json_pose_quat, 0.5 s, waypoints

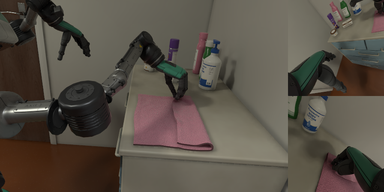R 711 -411 187, 12 -16 -98, 58 -79 20, 0, tips 14 40 125, 23 52 126, 4 49 127, -12 47 122, -28 49 109. L 514 -40 265, 0 0 -100, -100 0 0, 96, tips 15 12 123, 21 -106 124, 4 -106 125, -13 -107 122, -28 -104 102. Camera 125 -802 494, 66 62 -43, 71 -70 8
{"right": {"position": [0.711, -0.411, 0.187], "rotation": [0.097, 0.945, 0.311, 0.033], "gripper": 0.000, "thumb": [0.014, 0.040, 0.125], "index": [0.023, 0.052, 0.126], "middle": [0.004, 0.049, 0.127], "ring": [-0.012, 0.047, 0.122], "little": [-0.028, 0.049, 0.109]}, "left": {"position": [0.514, -0.040, 0.265], "rotation": [0.000, -0.707, 0.707, -0.001], "gripper": 0.096, "thumb": [0.015, 0.012, 0.123], "index": [0.021, -0.106, 0.124], "middle": [0.004, -0.106, 0.125], "ring": [-0.013, -0.107, 0.122], "little": [-0.028, -0.104, 0.102]}}

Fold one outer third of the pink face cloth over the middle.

{"right": {"rotation": [0.098, 0.944, 0.312, 0.035], "gripper": 0.043, "thumb": [0.015, 0.017, 0.125], "index": [0.021, 0.076, 0.125], "middle": [0.004, 0.075, 0.125], "ring": [-0.012, 0.075, 0.121], "little": [-0.027, 0.076, 0.109]}, "left": {"position": [0.514, -0.040, 0.264], "rotation": [0.000, -0.707, 0.707, 0.001]}}
